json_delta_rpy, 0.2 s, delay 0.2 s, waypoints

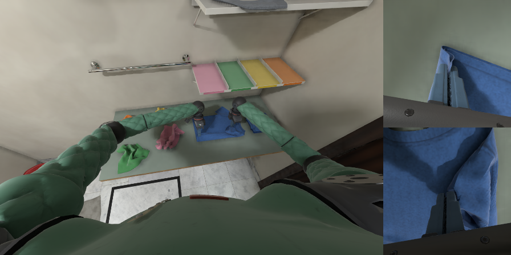R 664 -409 810, -9 0 -100, -100 -2 9, 2. L 617 -144 809, -44 0 -90, 90 1 -44, 2. Base. Head -9 54. Camera 136 -16 1602, 57 -8 -82, -15 -99 0

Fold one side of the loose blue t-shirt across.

{"right": {"position": {"x": 35.9, "y": 2.2, "z": -15.3}, "rotation": {"roll": -0.3, "pitch": 9.7, "yaw": -0.2}, "grip": 0.00}, "left": {"position": {"x": 15.5, "y": 0.4, "z": -13.2}, "rotation": {"roll": -0.3, "pitch": 7.9, "yaw": 0.0}}, "head": {"pan": -0.1, "tilt": -0.1}}
